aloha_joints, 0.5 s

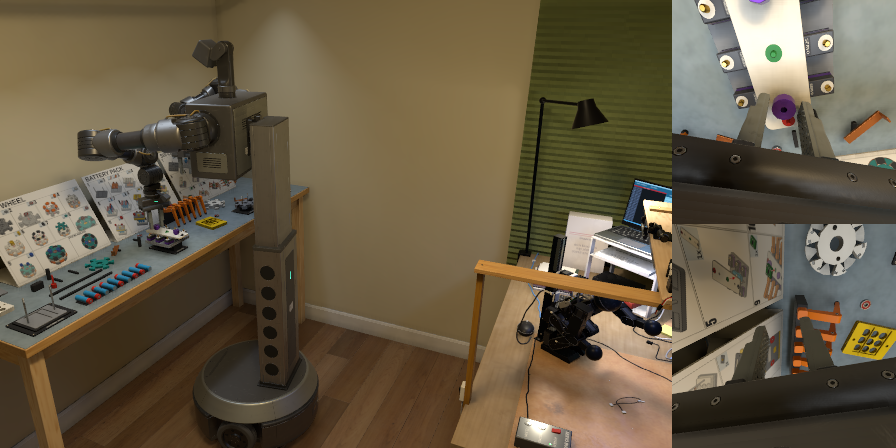R joints 103 52 -121 114 -69 0 57, 455 -370 193, 0 0 -100, -100 -6 0, 34. L joints 83 7 -114 116 -70 -17 162, 363 76 95, 0 0 -100, 58 81 0, 32. Torso joints 885. Base. Camera -818 1913 900, 21 -91 -36, -97 -23 0
[1.449, 0.125, -1.994, 2.029, -1.226, -0.297, 2.826, 0.29, 1.805, 0.907, -2.103, 1.994, -1.198, -0.009, 0.987, 0.31, 0.885, 0.000, 0.000, 0.000]

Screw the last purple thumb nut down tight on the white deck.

[1.455, 0.121, -2.004, 2.026, -1.214, -0.293, 2.699, 0.00, 1.803, 0.907, -2.104, 1.993, -1.197, -0.009, 0.986, 0.31, 0.886, 0.000, 0.000, -0.001]
